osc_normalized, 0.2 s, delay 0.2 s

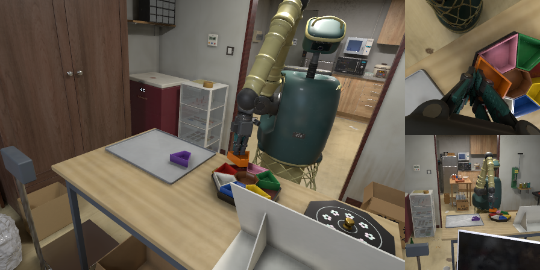R 489 -266 108, 0 0 -100, 89 46 0, 2. Camera 1409 -195 565, -88 -23 -40, -29 95 9

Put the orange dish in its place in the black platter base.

[0.001, -0.003, -0.085, 0.000, 0.000, 0.000, 1.00]
